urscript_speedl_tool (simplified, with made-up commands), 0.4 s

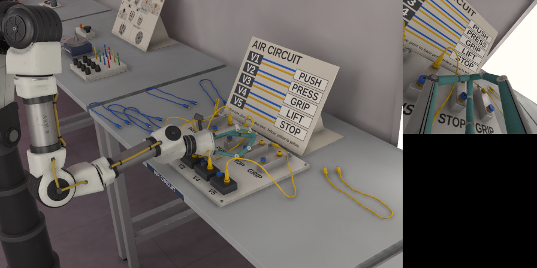R 104 828 1481, 92 14 37, 38 -10 -92, 0, tips 0 -5 194, 4 1 194, -4 2 194. Base. Camera 902, -3 48 88, 100 7 0

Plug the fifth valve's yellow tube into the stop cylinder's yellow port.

speedl(in_tool([0.007, 0.001, -0.037, 0.00, 0.00, 0.00]), a=5)
rq_move(215)
set_thumb([0.000, -0.048, 0.022])
set_index([0.059, 0.034, 0.035])
set_middle([-0.066, 0.037, 0.037])
set_base([0.000, 0.000, 0.000])
